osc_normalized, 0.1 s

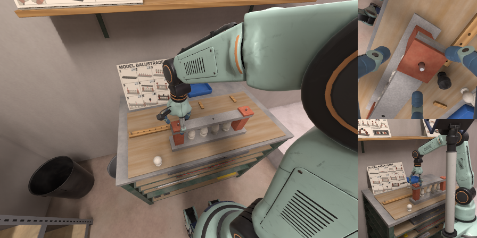R 380 109 208, 0 0 -100, 100 2 0, 82, tips 0 -48 147, 42 24 147, -45 26 146. Base. Head -14 50. Camera 47 191 646, 62 -16 -77, -24 -97 0

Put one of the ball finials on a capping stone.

[-0.042, 0.068, 0.027, 0.000, 0.000, 0.000, -0.08, 0.000, 0.000, 0.000, 0.000, 0.000, 0.000, 0.013, -0.005, 0.000, 0.000, 0.000, 0.000, 0.000, 0.000]
